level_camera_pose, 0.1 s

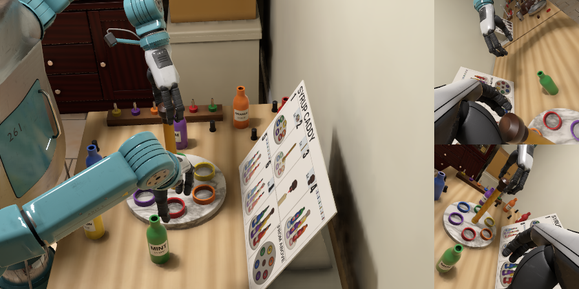R -108 779 773, 0 100 0, 33 0 94, 59, tips 15 10 124, 21 84 125, 4 84 125. L -141 769 1052, 0 100 1, -48 -1 88, 62, tips 15 -8 125, 24 -85 126, 7 -86 125. Base. Camera 1026, -2 64 77, 100 4 0
R473695443500600500533500594059t500500500i500500500m500500500 L465692513500600501452499588062t500500500i500500500m500500500 B500500500

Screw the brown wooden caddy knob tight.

R473695443500600500533500594060t500501500 L465692513499600501424499565063
